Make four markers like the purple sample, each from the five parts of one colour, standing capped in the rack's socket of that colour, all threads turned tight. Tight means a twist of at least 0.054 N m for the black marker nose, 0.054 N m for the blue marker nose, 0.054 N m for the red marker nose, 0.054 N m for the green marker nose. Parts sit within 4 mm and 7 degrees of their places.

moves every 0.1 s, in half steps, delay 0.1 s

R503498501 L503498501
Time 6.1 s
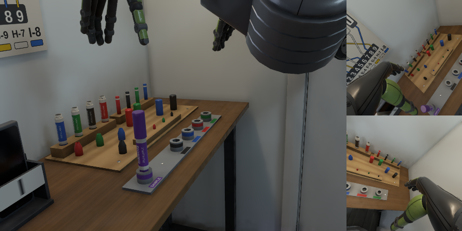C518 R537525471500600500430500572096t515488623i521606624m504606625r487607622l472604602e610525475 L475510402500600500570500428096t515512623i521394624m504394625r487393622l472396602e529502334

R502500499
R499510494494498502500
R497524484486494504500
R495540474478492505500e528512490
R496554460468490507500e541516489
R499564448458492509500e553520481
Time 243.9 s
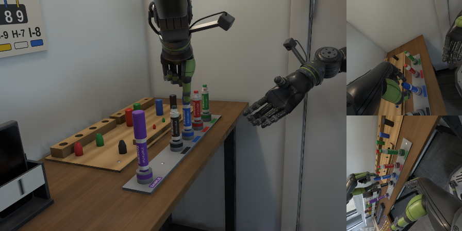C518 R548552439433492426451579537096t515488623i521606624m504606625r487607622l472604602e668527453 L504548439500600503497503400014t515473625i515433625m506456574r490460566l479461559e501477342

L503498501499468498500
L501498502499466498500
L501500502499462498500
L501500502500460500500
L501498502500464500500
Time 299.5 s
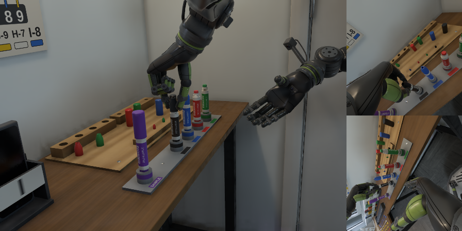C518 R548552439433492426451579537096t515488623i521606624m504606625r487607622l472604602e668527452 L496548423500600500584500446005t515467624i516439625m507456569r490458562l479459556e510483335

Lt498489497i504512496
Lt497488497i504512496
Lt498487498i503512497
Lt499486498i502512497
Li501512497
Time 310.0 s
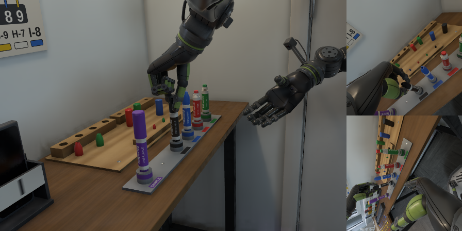C518 R549552439433492426451579537096t515488623i521606624m504606625r487607622l472604602e668527452 L496548423500600500584500446000t505463625i526443626m507456569r490458562l479459556e510483335

Lt499503499i502497499
Lt504506500i497494500
Lt510507500i490493500
Lt513505500i487495500
Lt510501500i491499500
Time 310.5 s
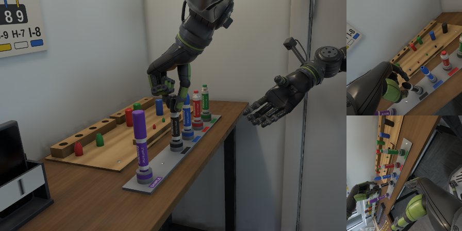C518 R548552439433492426451579537096t515488623i521606624m504606625r487607622l472604602e668527452 L496548423500600500584500446009t509470624i522436625m507456569r490458562l479459556e510483335

Lt506496499i497505499
Lt502490498i501511498
Lt501487498i502513498
Lt498489498i502511498
Lt497490498
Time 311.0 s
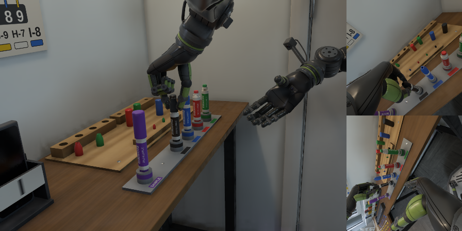C518 R548552439433492426451579537096t515488623i521606624m504606625r487607622l472604602e668527452 L496548423500600500584500446005t517467624i516439626m507456569r490458562l479459556e510483335

Lt497489497i502511496
Lt498489497i503511496
Lt498488497i504512496
Lt498487497
Lt499486497i503512496
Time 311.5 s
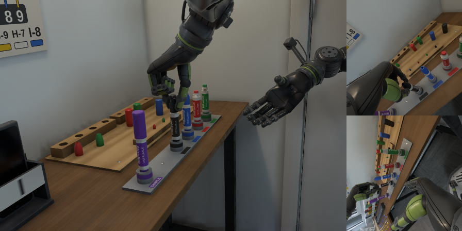C518 R548552439433492426451579537096t515488623i521606624m504606625r487607622l472604602e668527452 L496548423500600500584500446004t511466624i521440625m507456569r490458562l479459556e510483335

Lt500486498i501512497
Li500512497
Lt497499500i502502500
Lt496502500i504499500
Lt497503500i504498500
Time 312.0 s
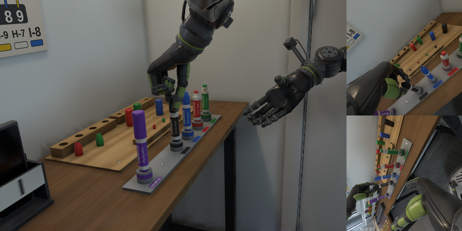C518 R549552439433492426451579537096t515488623i521606624m504606625r487607622l472604602e668527452 L496548423500600500584500446000t504463624i526443626m507456569r490458562l479459556e510483335

Lt501505500i499495500
Lt508506500i493493500
Lt513506500i488494500
Lt512504500i489496500
Lt507498499i494502499
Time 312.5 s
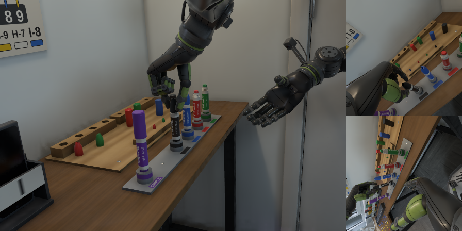C518 R548552439433492426451579537096t515488623i521606624m504606625r487607622l472604602e668527452 L496548423500600500584500446010t512470625i519435626m507456569r490458562l479459556e510483335

Lt503492498i499509498
Lt501487497i502513497
Lt498489498i502512498
Li502511497
Lt498490498
